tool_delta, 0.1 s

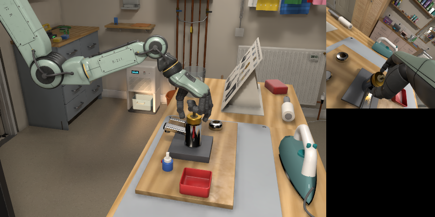R 103 457 929, 0 100 1, 96 0 -29, 38, tips 20 17 149, 19 95 150, 8 53 90, -13 48 80. Base. Camera 607, 0 42 91, 100 0 0

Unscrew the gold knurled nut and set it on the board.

R500501500500499532501t500500500i500500500m500500499r500500500 B500500500
